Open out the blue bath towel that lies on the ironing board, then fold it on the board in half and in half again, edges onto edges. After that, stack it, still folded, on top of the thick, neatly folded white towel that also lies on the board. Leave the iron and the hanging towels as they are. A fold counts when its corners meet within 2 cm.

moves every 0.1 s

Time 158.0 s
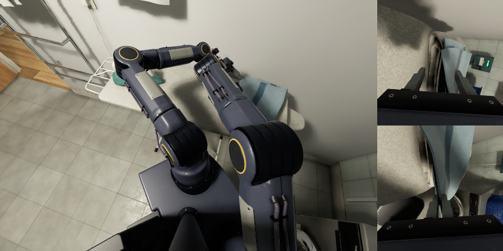C564 R550634332557581487577441475007e532563266 L561649384579559483557420482066e450595355

L513497482497502494500
L516497482498501495500
L518498485499501497500
L520499489
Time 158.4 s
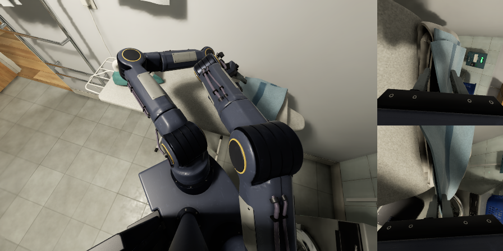C564 R550634332557581487577441475007e532563266 L569648377582553479551415483044e452598356

L521499492
L519496497
L517492502
L512489506
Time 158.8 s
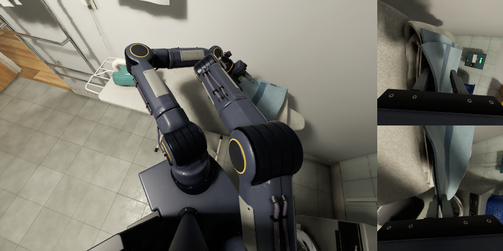C564 R550634332557581487577441475007e532563266 L577646377582553479551415483044e458597360

L508488508
L505489507e506500503
L504492505
hold
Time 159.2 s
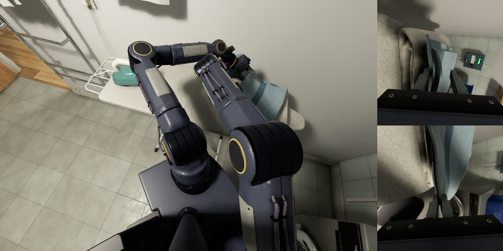C564 R550634332557581487577441475007e532563266 L579642380582553479551415483044e461596361

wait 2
L499500499500500500460
L500500499500500500460
L500500499500500500460
hold
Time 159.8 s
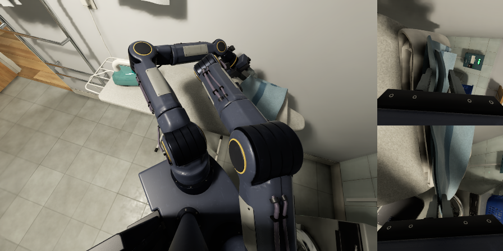C564 R550634332557581487577441475007e532563266 L579642380582553479551415483029e461596361

L499500498500500499471
hold
L500500498500500500500
L500500499
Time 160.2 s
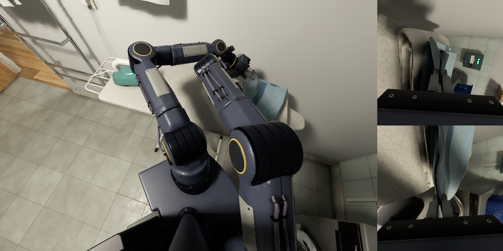C564 R550634332557581487577441475007e532563266 L579641380582553479550415484006e461596361

hold
hold
hold
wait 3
R503502501499500498500 L500500501
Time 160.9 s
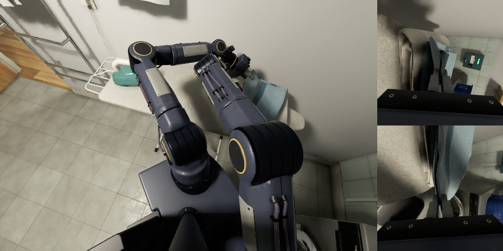C564 R550634332558581487577441475007e532563266 L579641381582553479550415484006e461596361

R507505504498500495500 L500499503501500501500
R510508506498500491500 L499498506
R512511506497500489500 L499497509501500502500
R512515503497500489500 L499497510501500502500
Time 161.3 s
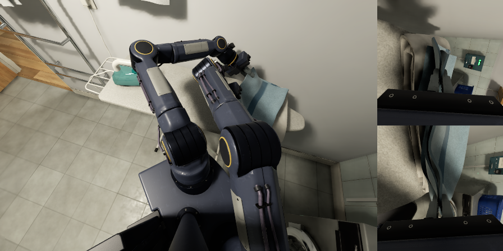C564 R555638335567572483569431478007e530571271 L579640384581555479552416483006e463595362

R510518499498500491500 L499497509501500502500
R507518497498500492500 L497498509501500502500
R505516496498500493500 L496499508501500502500
R504513497499500495500 L496500505
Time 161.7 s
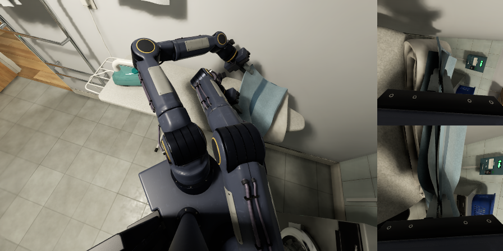C564 R558644335575564481561423480007e527578273 L578640388580557480554418482006e464594362

R502510497499500496500 L497500503
R501505497 L498500502
R500502498 L499500500500500501500
hold
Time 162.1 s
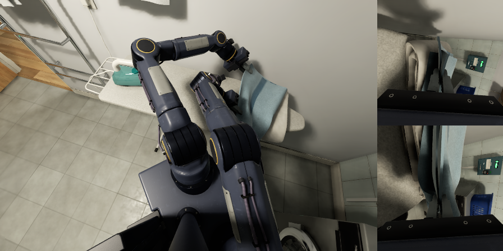C564 R559646335576562481559421481007e526581274 L578640389579557480554418482006e464594362

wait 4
R500501498500500500515
hold
hold
hold
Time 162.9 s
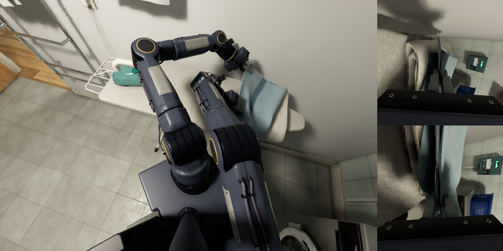C564 R559646335576562481559421481022e526581274 L578640389579557480555418482006e464593362

R499500498
hold
L499500499
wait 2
R497498499
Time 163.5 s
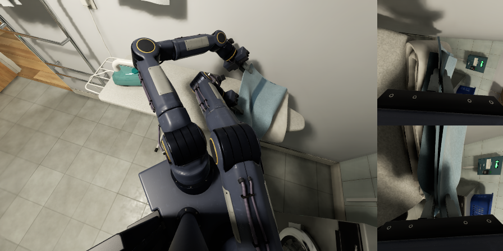C564 R559646335576562481559421481022e526581274 L578640389579557480554418482006e464593362

R495496500
R494496500
R494497500
hold
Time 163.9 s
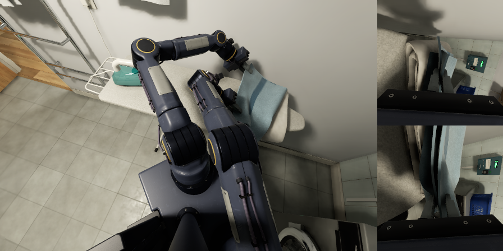C564 R556645335576562481559421481022e525581274 L578640389579557480554418482006e464593362

hold
hold
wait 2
R500499498
hold
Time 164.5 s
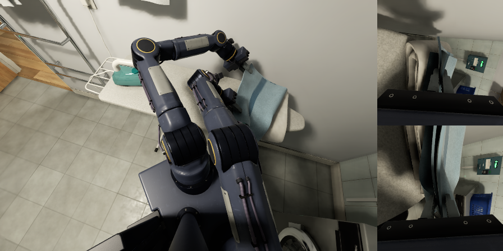C564 R556644335576562480559421481022e525581274 L578640389579557480554418482006e464593362

hold
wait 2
R500500501
R501499504
R502498506
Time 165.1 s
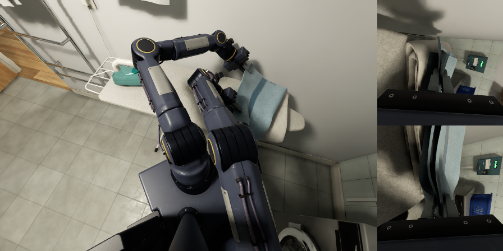C564 R556644337576562480559421481022e525582275 L578640389579557480554418482006e464593362

R502497507
R502498505
R501499503
R501500501
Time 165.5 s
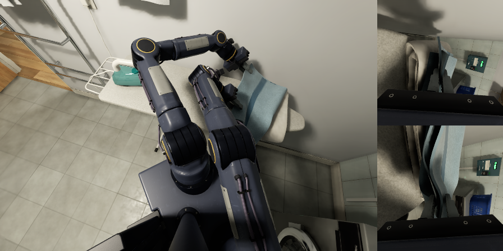C564 R557643339576562480559421481022e526586276 L578640389579557480554418482006e464593362

hold
hold
hold
R499500498500500500490
R499500498500500500490
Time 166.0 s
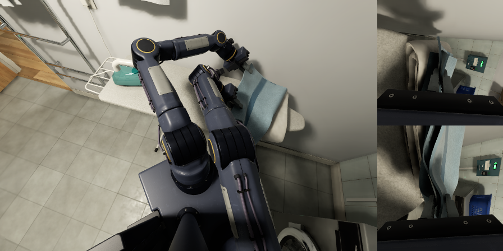C564 R557643340576562480559421481021e526587276 L578640389579557480554418482006e464593362

R500500498500500500490
R500500498500500500493
R500500498500500500494
R500501498500500500494
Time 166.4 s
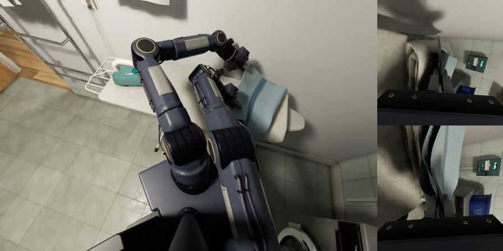C564 R557643340576562480559421481012e526587276 L578640389579557480554418482006e464594362

R500501498500500500494
hold
hold
hold
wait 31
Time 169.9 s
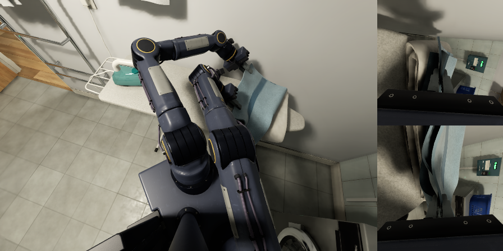C564 R557643340576562480559421481008e526587276 L578640389579557480554418482006e464593362

hold
hold
hold
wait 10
R501495498501499502500 L501495498501500503500
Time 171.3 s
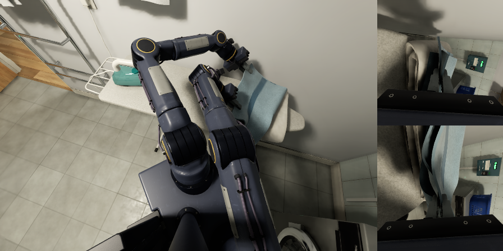C564 R557643340576562480559422481008e526587276 L578640389579558480555418482006e464593362

R502488498502499504500 L503489498502500505500
R505481497503500507500 L505482498503500508500
R506478497503500509500 L505479498504500510500
R505477497502500508500 L505479498504500510500
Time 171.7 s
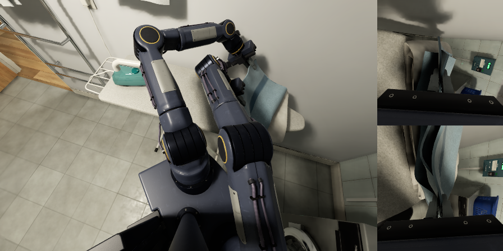C564 R560634339569571483567429478008e530577273 L580632389572567482564426479006e469583361

R504478498502500508500 L505480498503500509500
R503484498502500506500 L503486498502500507500
R502488498502500505500 L502489499502500505500e508490498
R501494498
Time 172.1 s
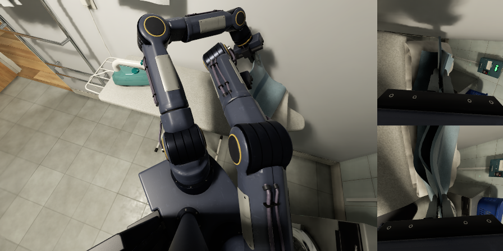C564 R561628339563577485573436477008e534570271 L581626389565574485570433477006e475574360

hold
hold
hold
L500499498
hold
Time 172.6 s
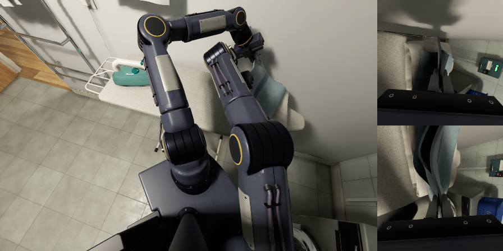C564 R561627339563577485573436477008e534570271 L582626389566574484570433477006e475574360

hold
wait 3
R503504499500500499500 L501502500501499501500
R508508501499500498500 L504503502502498500500
R512514503499500497500 L507503505503498500500
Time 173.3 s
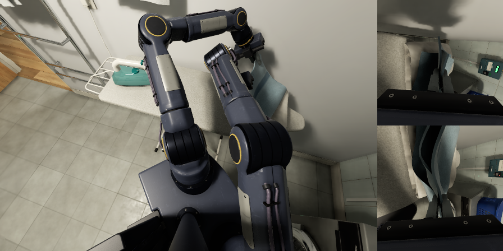C564 R563629340564575485572434477008e535572272 L583627389566574486571433477006e476574360

R513518504499500495500 L508505507503497499500
R509522502499500495500 L507506508503497499500
R503523500499500495500 L504507507503497498500
R499523498499500495500 L498506505502498497500
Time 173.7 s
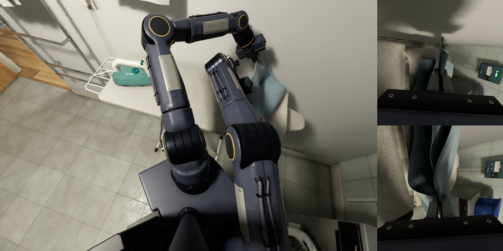C564 R566636341568571483568430478008e534579275 L585628392567573491570433477006e478575361

R495520498499500496500 L494506503500499497500
R495516498499500498500 L494504502499499497500
R497513497499500499500 L495503500
L497501499
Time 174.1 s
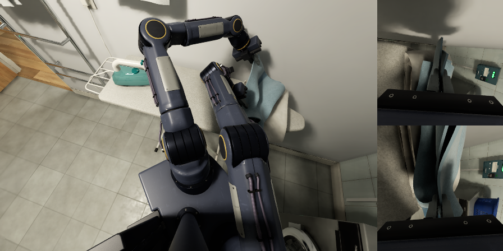C564 R565644342572567483564426479008e532584276 L583631394571570492568430478006e475577361

R500503496
hold
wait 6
R500500498500500500500
hold
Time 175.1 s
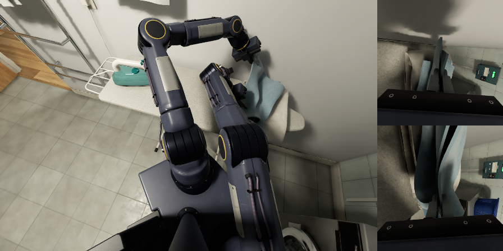C564 R565645342572567483564426479008e532584276 L583631394571570492568430478006e474577361

hold
hold
R500501497500500500540
R500501497500500500540
R500501498500501500540
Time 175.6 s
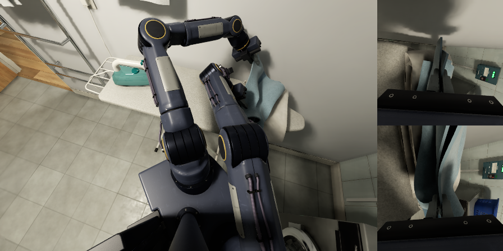C564 R565644342572567484564426479008e531583276 L583631394571570492568430478006e474577361

R500501498500501500540
R500501497499500500538
hold
hold
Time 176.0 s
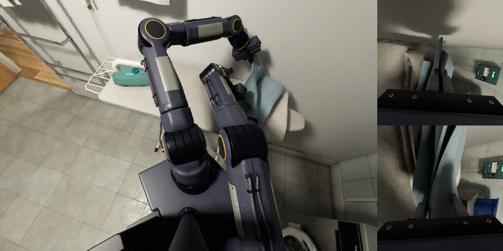C564 R565645341572567483564426480047e531584276 L583631394571570492568430478006e474577361

hold
hold
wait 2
R500501498500501500500e505504502
Re511505503
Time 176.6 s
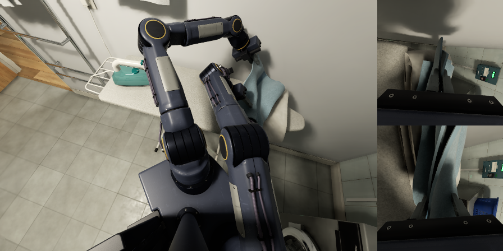C564 R565645341572567482564426479050e532584277 L583631394571570492568430478006e474577361

Re514504503
Re514504504
Re514504503
Re513506503
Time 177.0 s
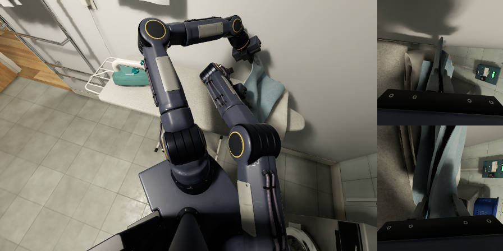C564 R565645341572567482564426479050e539585278 L583631394571570492568430478006e474577361

Re512507503
R497500499e507507502
R492498499e500506502
R484497500500500501500
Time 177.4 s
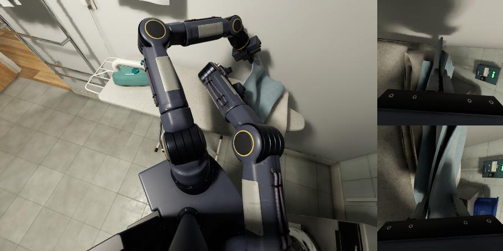C564 R564644342572567482564426479050e542587278 L583631394571570492568430478006e474577361

R476496502500500502500
R472495503501500502500
R471495503502500503500
R475496502501500503500
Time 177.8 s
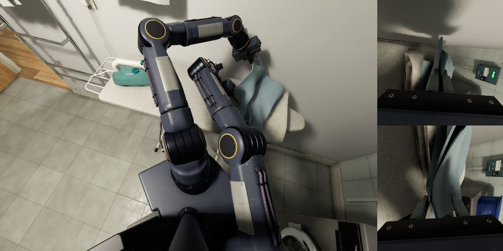C564 R553642344569570483567429478050e534591279 L583631394571570492568430478006e474577361

R482498500501500503500
R488500499
hold
hold
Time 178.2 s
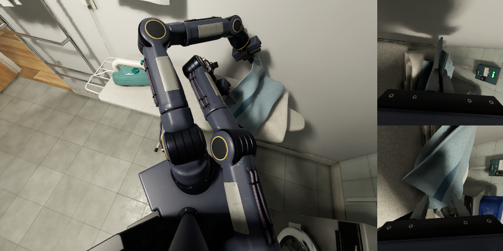C564 R547641345568572483569431478050e530595279 L583631394571570492568430478006e474577361

hold
R500500497
hold
hold
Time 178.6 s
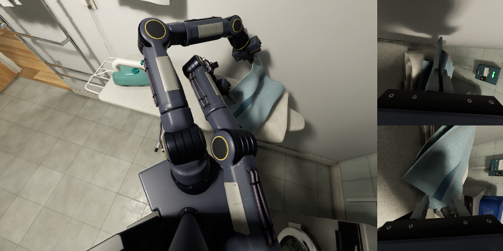C564 R547641344568572484568431478050e530594279 L583631394571570492568430478006e474577361

hold
hold
hold
hold
